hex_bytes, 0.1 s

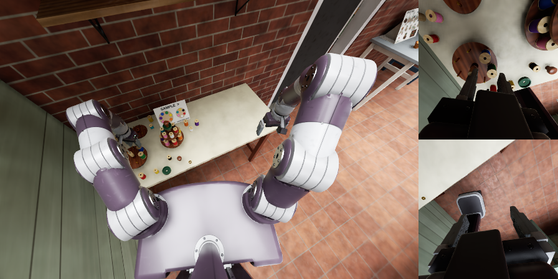R 296 608 405, 0 100 0, 100 0 10, 94. L -454 785 428, 0 100 0, 99 0 -14, 45. Base. Camera 1740, 0 86 51, 100 0 0

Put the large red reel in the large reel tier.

80080080080080080000071587A8338138048A07CD800800800
